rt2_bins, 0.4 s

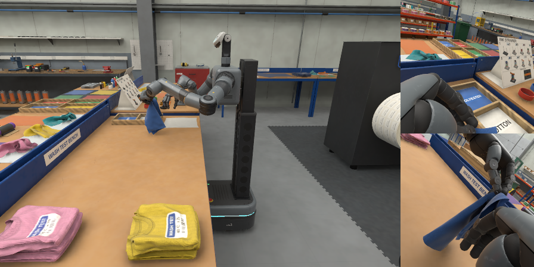R 435 29 171, 10 17 -98, 80 57 18, 39, tips 17 19 124, 26 74 125, 6 74 125, -15 75 121. L 562 117 243, -22 -73 -64, -94 33 -5, 0, tips 17 -45 120, 24 -56 124, 6 -56 124, -13 -51 121. Base. Camera 299 1761 606, -4 -94 -35, -100 4 1

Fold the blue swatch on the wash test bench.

0 126 135 128 92 104 161 158 128 129 128 128 127 128 128 128 128 128 128 128 127 128 128 128 128 128 255 128 128 128 128 128 128 128 128 128 128 128 128 128 128 128
